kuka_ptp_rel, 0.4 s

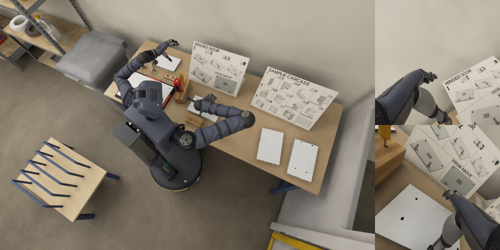R joints 97 35 -113 136 42 -76 103, 411 -69 42, -1 2 -100, 99 17 -1, 96, tips 15 -37 106, 22 130 107, 4 130 108, -13 131 105, -31 125 83. L joints 29 64 2 138 51 -66 52, 499 261 313, 60 -31 -74, -78 -3 -62, 96, tips 15 12 123, 21 -106 124, 4 -106 125, -13 -107 122, -28 -104 102. Torso joints 608. Base. Camera -111 -519 1282, 24 34 -91, 64 -76 -11

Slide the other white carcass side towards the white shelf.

R: PTP_REL {A1 -0.34, A2 -2.67, A3 -0.28, A4 -0.43, A5 -0.52, A6 -1.05, A7 0.48}
L: PTP_REL {A1 0.10, A2 0.05, A3 0.03, A4 -0.12, A5 0.17, A6 0.02, A7 -0.07}
SET_torso({t1 -0.9})
